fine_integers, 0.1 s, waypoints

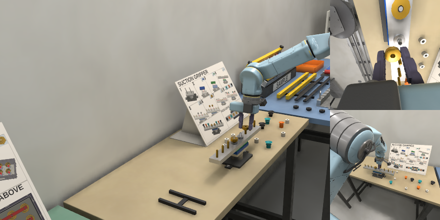R 591 -50 134, -2 18 -98, 99 10 0, 27. Base. Camera 28 1241 715, 56 -76 -34, -81 -58 -5
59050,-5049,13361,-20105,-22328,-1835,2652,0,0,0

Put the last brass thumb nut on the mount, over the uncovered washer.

59772,-4910,13581,-16245,-25020,-1596,0,1,-33,0
